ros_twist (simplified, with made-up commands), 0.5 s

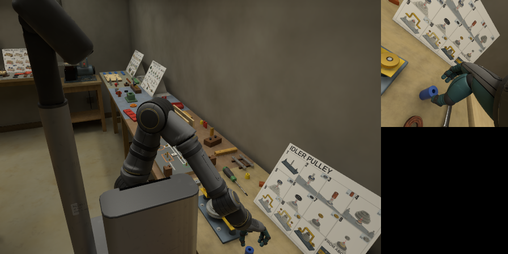R -140 -325 85, 0 0 -100, -26 -97 0, 45, tips 13 11 105, 18 68 106, 3 69 105. Base. Camera -594 107 765, 83 -37 -42, -40 -91 2

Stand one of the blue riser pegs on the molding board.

twist: {linear: {x: 0.005, y: 0.004, z: -0.043}, angular: {x: 0.00, y: 0.00, z: 0.00}}
gripper: {position: 0.045}
thumb: {thumb_x: 0.000, thumb_y: 0.000, thumb_z: 0.000}
index: {index_x: 0.000, index_y: 0.000, index_z: 0.000}
middle: {middle_x: 0.000, middle_y: 0.000, middle_z: 0.000}
cmd_vel: {linear: {x: 0.000, y: 0.000}, angular: {z: 0.000}}
